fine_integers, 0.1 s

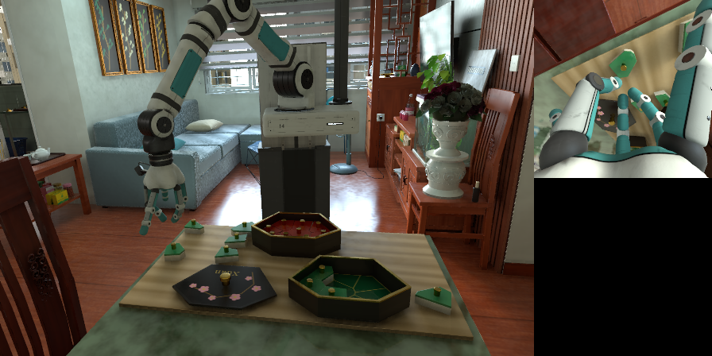R 487 -359 132, 0 0 -100, -7 100 0, 16, tips 0 -16 146, 111 -36 131, 10 13 147, -10 13 147, -111 -36 131. Base. Camera 1360 -49 514, -95 -5 -31, -3 100 -5
48706,-35948,13215,1090,-31395,-43,1643,0,-1625,14650,11123,-3607,13073,955,1291,14693,-953,1327,14677,-11125,-3605,13073,0,0,0

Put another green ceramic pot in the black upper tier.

48557,-35963,12227,1090,-31395,-44,1895,0,-1825,14650,11257,-3638,12937,1055,1491,14693,-1053,1527,14677,-11286,-3664,12930,-5,-10,0
